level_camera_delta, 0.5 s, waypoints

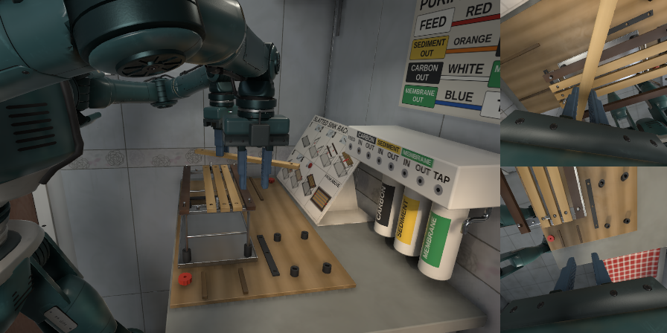R 12 197 518, 0 100 0, 99 0 17, 30. L -70 211 789, 1 100 1, -41 1 -91, 19. Base. Camera 432, 1 31 95, 100 -3 0

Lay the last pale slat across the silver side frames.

R500500500 L456504492501568501481 B500500500
